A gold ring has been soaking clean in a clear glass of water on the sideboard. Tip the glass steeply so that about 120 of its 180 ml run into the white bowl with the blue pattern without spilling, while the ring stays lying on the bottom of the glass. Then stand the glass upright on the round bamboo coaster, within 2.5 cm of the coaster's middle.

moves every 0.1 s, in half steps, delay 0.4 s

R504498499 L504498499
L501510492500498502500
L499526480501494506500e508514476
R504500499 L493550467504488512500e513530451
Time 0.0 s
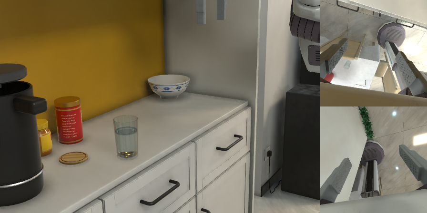C517 R572562724500600500557500582104e632487721 L534533555500600500557500582104e589464524

L489566455505484517500
L482580446507480519500e504568418
L477584443507478521500e513564429
L470588448508476523500e513566437
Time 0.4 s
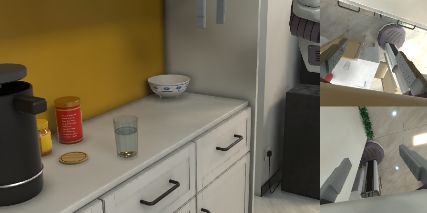C517 R572562724500600500557500582104e632487721 L534536553498600500554501584104e589466522

L465588455506474525500
L458586462506474527500
L452582467506474527500
L445578472506474527500
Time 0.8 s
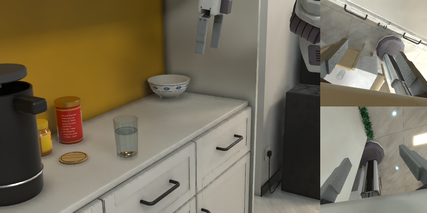C517 R572562724500600500557500582104e632487721 L529553542484599504542503591104e592477507

L442572479506474527500
L435566488508474527500
L433558496508474527500
L441550497506478523500
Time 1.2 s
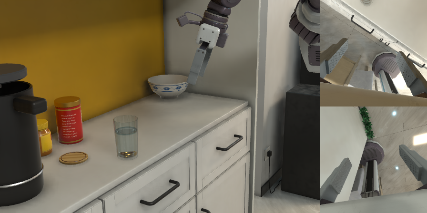C517 R572562724500600500557500582104e632487721 L520570535467594504524504597104e592493496

L452542493503482518500
L470528492502488512500
hold
L502500498
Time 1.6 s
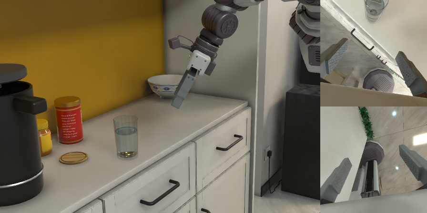C517 R572562724500600500557500582104e632487721 L507584533450587502506501600104e586505491

hold
hold
hold
hold
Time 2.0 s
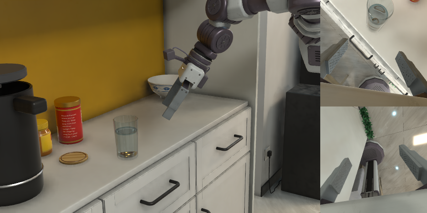C517 R572562724500600500557500582104e632487721 L501589532445583500500500600104e582510491

hold
L504496499
hold
hold
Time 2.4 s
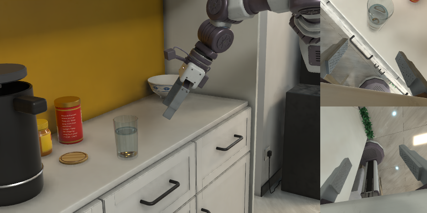C517 R572562724500600500557500582104e632487721 L501589532444583500500500600104e582510491

L504498501
hold
L498500500
L482510501499500508500
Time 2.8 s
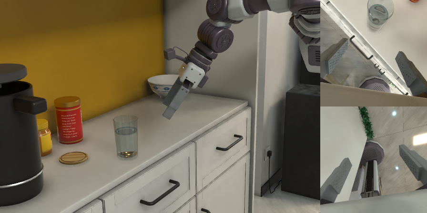C517 R572562724500600500557500582104e632487721 L501589532445583500500500600104e582510491

L462520500500500516500
L441532501500500524500
L431536501501500530500
L431538501501500532500
L435536500501500532500
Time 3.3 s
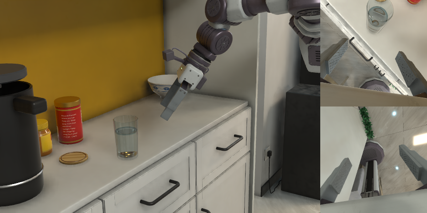C517 R572562724500600500557500582104e632487721 L499590532442581500500500600104e581511491

L441532501499500531500
L450530502499500531496
L458524502500500528500
L464522502500500524483
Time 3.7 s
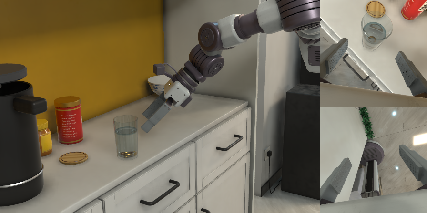C517 R572562724500600500557500582104e632487721 L485598532428569500500500600104e577519490

L467520499501500520500
L471520498500500516485
L476520500
L482518503
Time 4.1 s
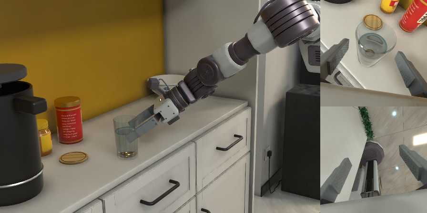C517 R572562724500600500557500582104e632487721 L475604532416554500500500600099e571526492

L490510502
hold
hold
L504498501500500500469
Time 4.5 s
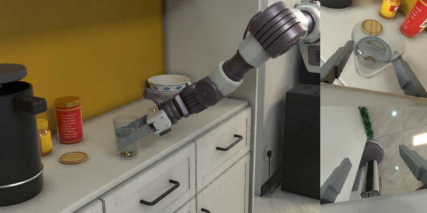C517 R572562724500600500557500582104e632487721 L468609532412547500500500600081e565532494

hold
hold
hold
hold
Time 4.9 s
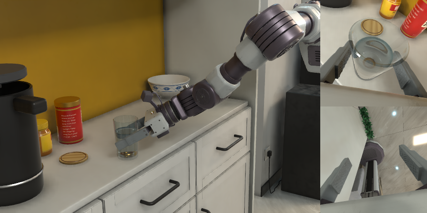C517 R572562724500600500557500582104e632487721 L467610532412547500500500600081e564533495

hold
hold
hold
hold
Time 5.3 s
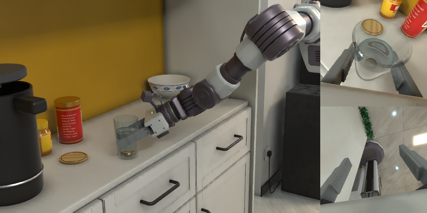C517 R572562724500600500557500582104e632487721 L467610532412547500499500600064e563533495

hold
hold
hold
L504496501
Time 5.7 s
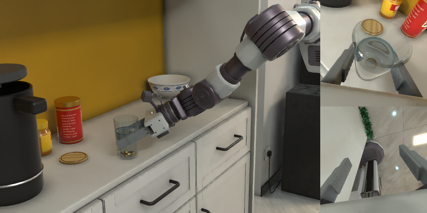C517 R572562724500600500557500582104e632487721 L467610532412547500499500600064e563533495

hold
hold
L504494501
L505484505
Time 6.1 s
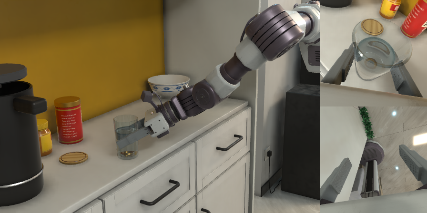C517 R572562724500600500557500582104e632487721 L467610532412547500500500600064e563533495

L506474513
L507466531500504502500
L510466551500506502500
L509472573500510502500
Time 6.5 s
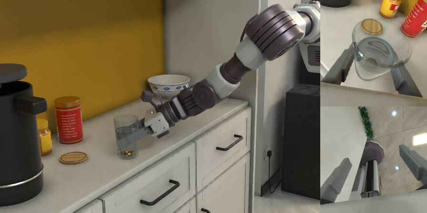C517 R572562724500600500557500582104e632487721 L467610532412547500500500600064e564533495

L510480594500512500500
L513488607500516500500
L514490615500518500500
L514490619500518500500
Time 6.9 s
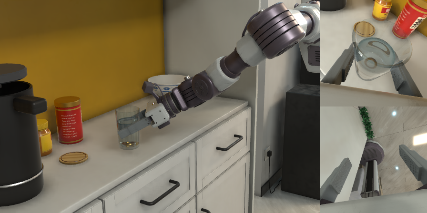C517 R572562724500600500557500582104e632487721 L468605540412547502502500600064e564532494

L515490621500518500500
L514492619500520502500
L514494619500520502500
L514492619500520502500
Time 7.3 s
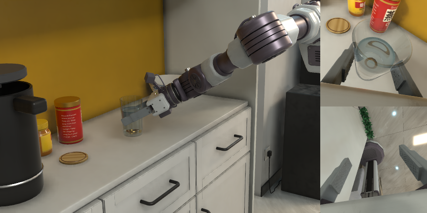C517 R572562724500600500557500582104e632487721 L470603561412547512513500599064e559536498

L514490619498520502500e448536559
L516492619496520503500e447534565
L514490617495520505500e450532570
L514490617491520507500e451534576
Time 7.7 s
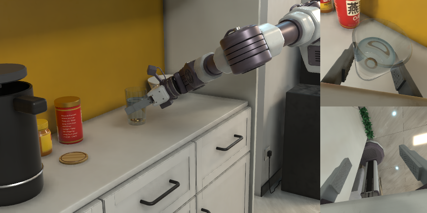C517 R572562724500600500557500582104e632487721 L472602584414547523526500597064e550544505

L514488615489520510500
L516488617487520510500
L516486615487520508500
L516484615485520510500
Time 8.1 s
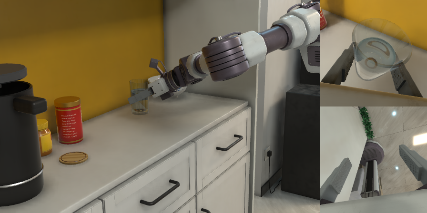C517 R572562724500600500557500582104e632487721 L474601608417545533539504592064e540551517

L515484613485520510500e466512596
L515484607483518511500e468504596
L513482597485518508500e476500591
L513484583485514508500e482502580
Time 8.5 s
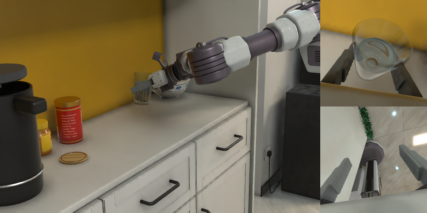C517 R572562724500600500557500582104e632487721 L476599631420544540551515585064e531557532

L510484567489512506500e488500567
L510486549491510505500
L507490531492506503500
L505494517
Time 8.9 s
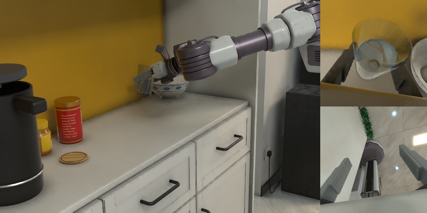C517 R572562724500600500557500582104e632487721 L477597652422543545559527576064e525559550

hold
hold
hold
hold
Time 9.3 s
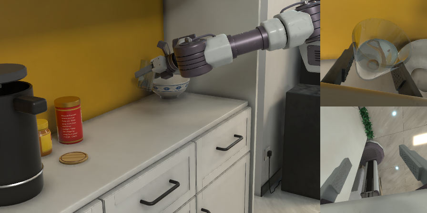C517 R572562724500600500557500582104e632487721 L478595662423544547562534570064e523558560

hold
L503496495
hold
hold
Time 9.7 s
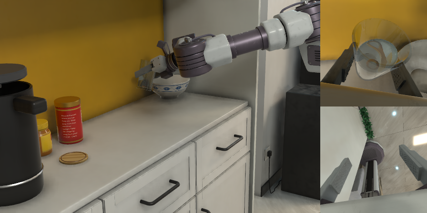C517 R572562724500600500557500582104e632487721 L478595662423544547562534570064e523559562

hold
hold
hold
hold
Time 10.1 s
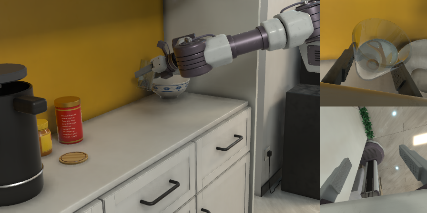C517 R572562724500600500557500582104e632487721 L478595662423544547562534570064e523558561

hold
hold
hold
hold
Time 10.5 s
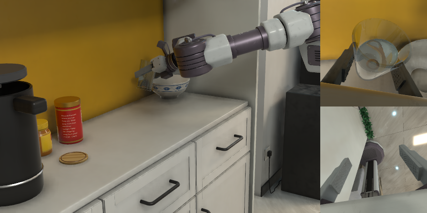C517 R572562724500600500557500582104e632487721 L478595662423544547562534570064e523559561

hold
hold
hold
hold
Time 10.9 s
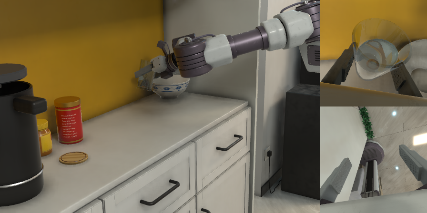C517 R572562724500600500557500582104e632487721 L478595662423544547562534570064e523559561

hold
hold
hold
hold
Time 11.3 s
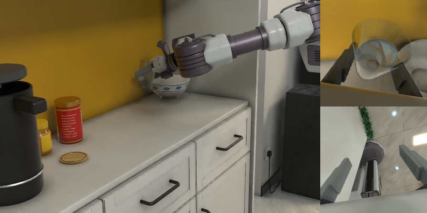C517 R572562724500600500557500582104e632487721 L478595662423544547562534570064e523559561

hold
hold
hold
hold
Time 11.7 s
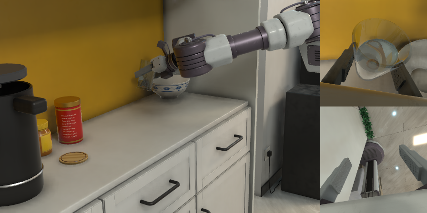C517 R572562724500600500557500582104e632487721 L478595662423544547562534570064e523559561

hold
hold
hold
hold
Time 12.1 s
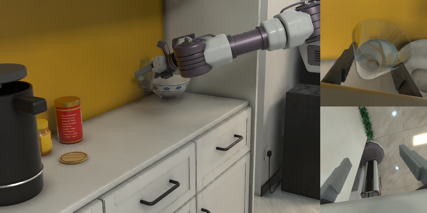C517 R572562724500600500557500582104e632487721 L478595662423544547562534570064e523559561

hold
hold
hold
hold
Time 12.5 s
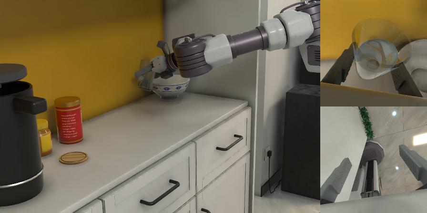C517 R572562724500600500557500582104e632487721 L478595662423544547562534570064e523559561

hold
hold
hold
hold
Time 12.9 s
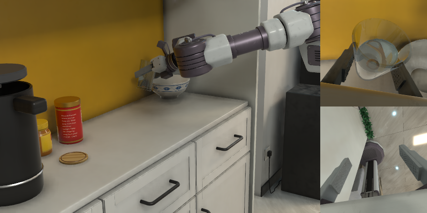C517 R572562724500600500557500582104e632487721 L478595662423544547562534570064e523559561

hold
hold
hold
hold
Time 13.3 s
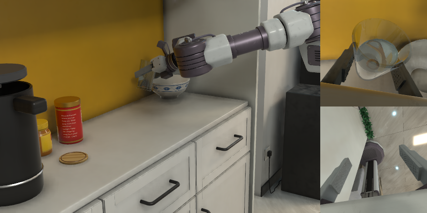C517 R572562724500600500557500582104e632487721 L478595662423544547562534570064e523559561

hold
hold
hold
hold
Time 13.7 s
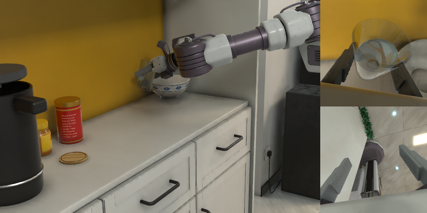C517 R572562724500600500557500582104e632487721 L478595662423544547562534570064e523559561

hold
hold
hold
hold
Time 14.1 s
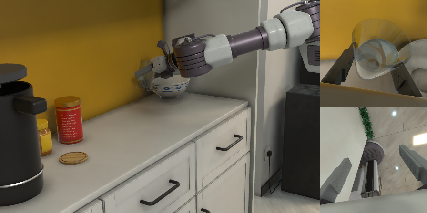C517 R572562724500600500557500582104e632487721 L478595662423544547562534570064e523559561

hold
hold
hold
hold
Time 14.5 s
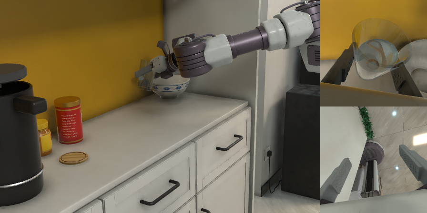C517 R572562724500600500557500582104e632487721 L478595662423544547562534570064e523559561

hold
hold
hold
hold
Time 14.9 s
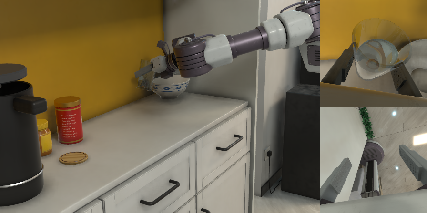C517 R572562724500600500557500582104e632487721 L478595662423544547562534570064e523559561

hold
hold
hold
hold
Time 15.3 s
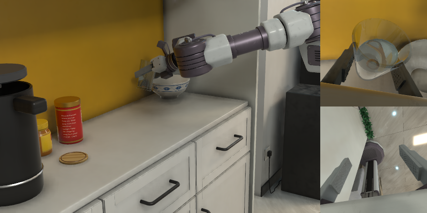C517 R572562724500600500557500582104e632487721 L478595662423544547562534570064e523559561

hold
hold
hold
hold
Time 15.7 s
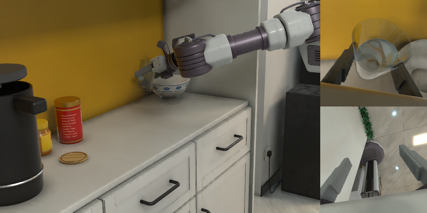C517 R572562724500600500557500582104e632487721 L478595662423544547562534570064e523559561

hold
hold
hold
hold
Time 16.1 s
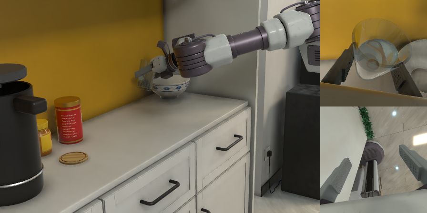C517 R572562724500600500557500582104e632487721 L478595662423544547562534570064e523559561

hold
hold
hold
hold
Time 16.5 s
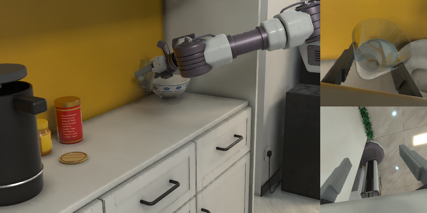C517 R572562724500600500557500582104e632487721 L478595662423544547562534570064e523559561

hold
hold
hold
hold
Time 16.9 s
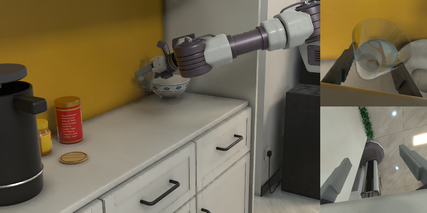C517 R572562724500600500557500582104e632487721 L478595662423544547562534570064e523559561

L506492501495500507500
L509490505488500512500
L514484510481500519500
L514482514475500522500
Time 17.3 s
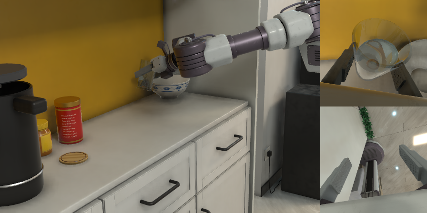C517 R572562724500600500557500582104e632487721 L478595662423544547562534570064e523559561

L517480516472500527500
L517478516470500527500
L516478512472500527500
L513480508473500524500
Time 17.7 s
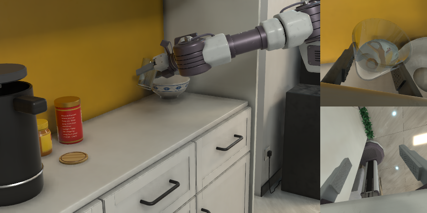C517 R572562724500600500557500582104e632487721 L480594663420541543559546566064e523558564

L511482504475500524500
L509486505475500522500
L507488505475500522500
L509490505475500524500
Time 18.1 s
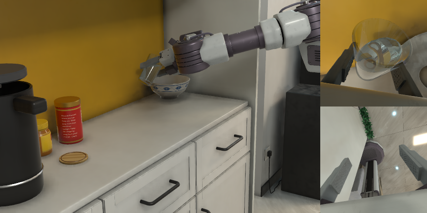C517 R572562724500600500557500582104e632487721 L482590666413534536549568555064e523559574

L509490505475500524500
L509488505473498524500
L509488505473498522500
L509486503475500522500
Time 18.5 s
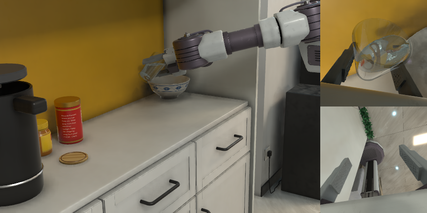C517 R572562724500600500557500582104e632487721 L483588667408526531537583541064e523557580

L507486503482500517500
L504490499489500510500
L506494499495500505500
hold
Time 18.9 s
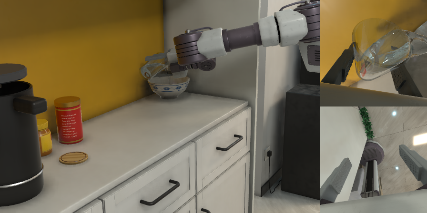C517 R572562724500600500557500582104e632487721 L484586669405515526522594525064e524556587

hold
hold
hold
hold
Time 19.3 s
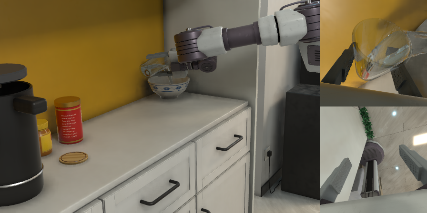C517 R572562724500600500557500582104e632487721 L485585669404511526516597518064e524555590

hold
hold
hold
hold
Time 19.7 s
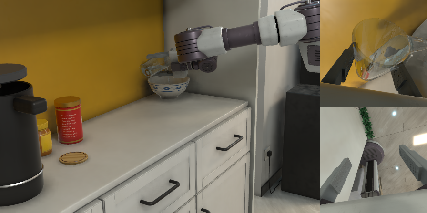C517 R572562724500600500557500582104e632487721 L485585669404511526516597518064e524555590

hold
hold
hold
hold
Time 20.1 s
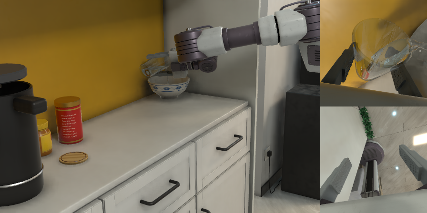C517 R572562724500600500557500582104e632487721 L485585669404511526516597518064e524555590

hold
hold
hold
L502498498502500500500
